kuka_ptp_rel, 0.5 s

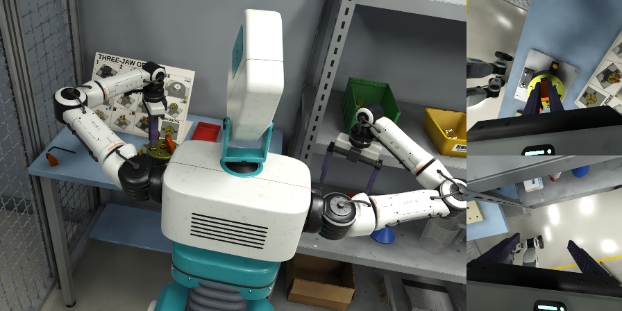R joints 107 72 -83 121 -73 107 -109, 349 -320 182, 0 0 -100, -34 -94 0, 128. L joints 111 58 -106 93 -79 92 -25, 482 342 127, 0 0 -100, 85 52 0, 17. Torso joints 347. Base. Camera -704 -26 969, 81 5 -58, 15 -98 12

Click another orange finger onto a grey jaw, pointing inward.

L: PTP_REL {A1 -0.55, A2 0.33, A3 -0.15, A4 0.24, A5 -0.41, A6 -0.57, A7 -0.62}
L: GRIP(0.2)
